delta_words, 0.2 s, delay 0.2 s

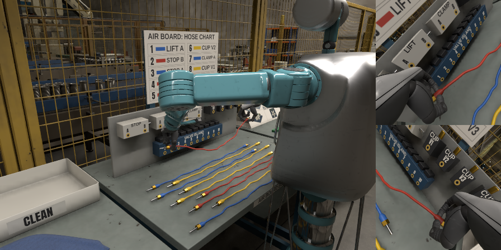R 325 431 1411, -1 100 3, -86 -2 52, 1, tips 19 35 106, 19 58 107, 6 44 65. L -74 432 1019, -1 100 0, 46 0 -89, 1, tips 18 -35 106, 18 -58 107, 6 -44 65. Base. Camera 541, 0 30 95, 100 0 0

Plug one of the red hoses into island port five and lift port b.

R left 11 up 98 near 23 tipaway 1 ccw 13 close 1t502518489i503484490m500501499 L right 15 up 97 away 7 cw 13 close 1t502482489i503516490m500499498 B500500500
